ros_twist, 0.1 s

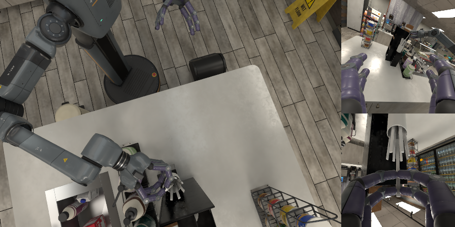R 724 -545 539, 86 -11 -50, 12 99 -2, 0, tips 22 -9 155, 22 6 155, -22 12 156, -22 -12 156. L 466 55 498, 52 -84 -15, -74 -53 41, 151, tips 22 88 176, 22 -88 176, -22 -88 176, -22 88 176. Camera 668 -410 1222, -7 15 -99, 88 47 1

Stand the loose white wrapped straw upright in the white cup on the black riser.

right_twist: {linear: {x: 0.003, y: 0.004, z: -0.009}, angular: {x: 0.00, y: 0.00, z: 0.00}}
right_gripper: {position: 0.000}
right_thumb: {thumb_x: 0.000, thumb_y: 0.000, thumb_z: 0.000}
right_index: {index_x: 0.000, index_y: 0.000, index_z: 0.000}
right_middle: {middle_x: 0.000, middle_y: 0.000, middle_z: 0.000}
right_ring: {ring_x: 0.000, ring_y: 0.000, ring_z: 0.000}
left_twist: {linear: {x: 0.000, y: 0.000, z: 0.000}, angular: {x: 0.00, y: 0.00, z: 0.00}}
left_gripper: {position: 0.151}
left_thumb: {thumb_x: 0.000, thumb_y: 0.000, thumb_z: 0.000}
left_index: {index_x: 0.000, index_y: 0.000, index_z: 0.000}
left_middle: {middle_x: 0.000, middle_y: 0.000, middle_z: 0.000}
left_ring: {ring_x: 0.000, ring_y: 0.000, ring_z: 0.000}
